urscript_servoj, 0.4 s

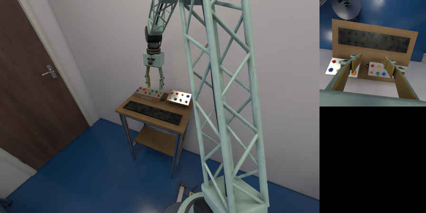R joints 5 30 94 0 56 40, 808 -68 1087, 0 0 -100, 70 71 0, 90. Torso joints 82. Base. Head -21 39. Camera 60 179 1523, 72 -28 -63, -36 -93 0
servoj([0.0860, 0.5241, 1.6383, -0.0024, 0.9752, 0.6968])
rq_move(125)
set_torso([0.082])
set_base([0.000, 0.000, 0.0000])
set_head([-0.3671, 0.6823])

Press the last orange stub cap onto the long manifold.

halt
